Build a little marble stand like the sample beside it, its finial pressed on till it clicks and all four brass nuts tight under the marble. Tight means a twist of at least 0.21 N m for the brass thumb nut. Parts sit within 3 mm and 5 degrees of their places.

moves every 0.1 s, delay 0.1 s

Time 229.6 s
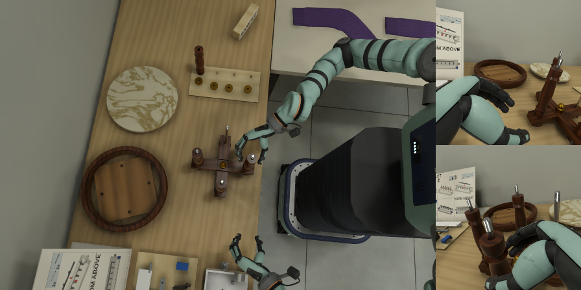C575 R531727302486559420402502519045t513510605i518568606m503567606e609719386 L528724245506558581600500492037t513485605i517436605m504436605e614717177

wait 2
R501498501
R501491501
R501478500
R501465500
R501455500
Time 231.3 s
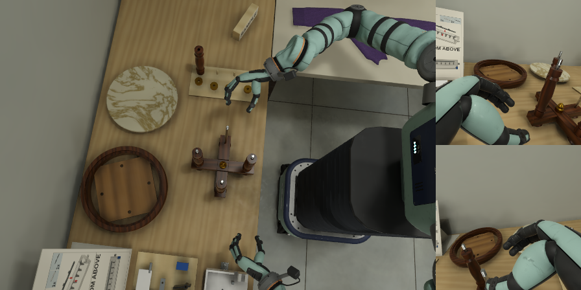C575 R521699336468556424408501539046t513510605i517568606m503568606e610703402 L528724245506558581600500492037t513486605i517436605m504436605e614717176

R487499548499509501500
R487499547499510501500
R487499547500510501500
R486500547500509501500
R486499547500509501500
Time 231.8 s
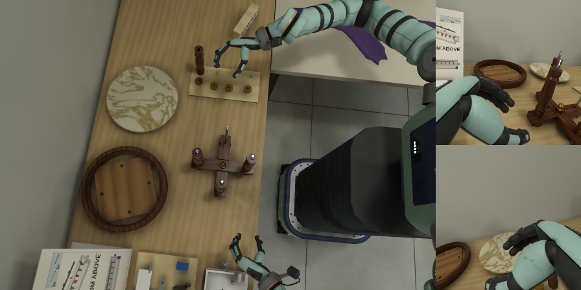C575 R512699363455555430416501555046t513510605i517568606m503568606e617699408 L528724245506558581600500492037t513486605i517436605m504436605e614717176

R487498547499509501500
R487500547499509501500
R487504546500510501500
R488513541500509501500
R490526534500507501500
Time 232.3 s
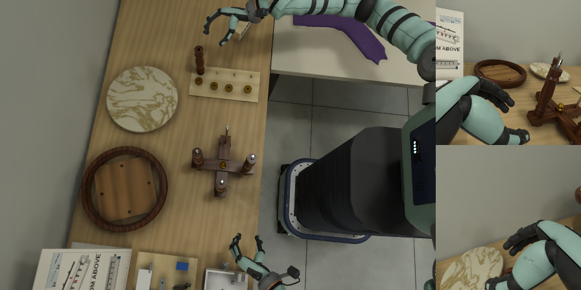C575 R503703392442553438427500569046t513510605i517568606m503568606e618696410 L528724245506558581600500492037t513486605i517436605m504436605e614717177

R493537523500505500500
R497545510500503500500
R500544502
R501536499
R502523499
